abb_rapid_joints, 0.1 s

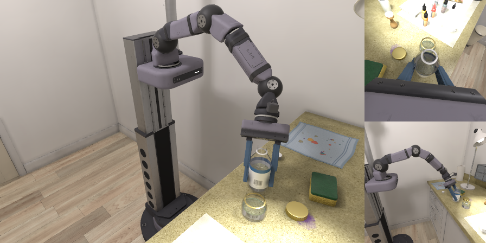R joints 5 63 69 -56 40 100, 667 -202 53, 29 -56 -77, -89 -45 0, 57. Torso joints 930. Camera 914 -699 553, -65 58 -49, 69 72 -5
MoveAbsJ [5.1,62.9,68.5,-56.3,40.2,100.1], vmax, fine, tool0;
g_MoveTo 57.4;
Set_torso [930.0];

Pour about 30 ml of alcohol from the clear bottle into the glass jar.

MoveAbsJ [5.1,61.5,68.7,-54.9,41.0,98.5], vmax, fine, tool0;
g_MoveTo 47.2;
